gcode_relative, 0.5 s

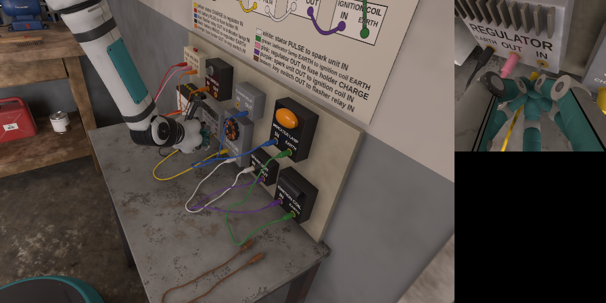R 701 -156 67, 83 21 -52, -34 -56 -76, 7, tips 0 -12 146, 7 -3 144, 7 9 146, -4 10 145, -9 -5 145. Base. Camera 216 -711 553, 59 55 -59, 71 -70 5

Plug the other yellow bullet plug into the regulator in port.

G91 G1 X2.6 Y-0.1 Z0.4 A0.0 B0.0 C0.0 S0.0
